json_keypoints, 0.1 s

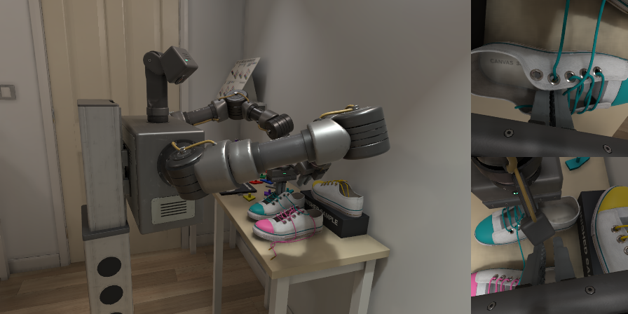R 539 -105 162, 13 60 -79, 99 -3 13, 12. L 520 -4 69, 1 0 -100, -100 7 -1, 3. Base. Camera -154 -898 507, 45 86 -25, 89 -46 4
{"right": {"points": [523.9, -177.0, 257.5, 523.0, -105.0, 160.2, 555.1, -106.0, 164.5]}, "left": {"points": [519.2, -4.4, 189.0, 508.2, -3.3, 68.9, 531.5, -5.1, 69.1]}, "base": [0.0, 0.0, 0.000]}

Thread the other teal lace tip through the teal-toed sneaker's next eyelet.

{"right": {"points": [524.1, -177.5, 257.3, 523.2, -105.4, 159.9, 555.3, -106.5, 164.2]}, "left": {"points": [519.5, -4.7, 188.6, 507.4, -3.6, 68.5, 533.1, -5.5, 68.7]}, "base": [-0.1, 0.0, 0.000]}
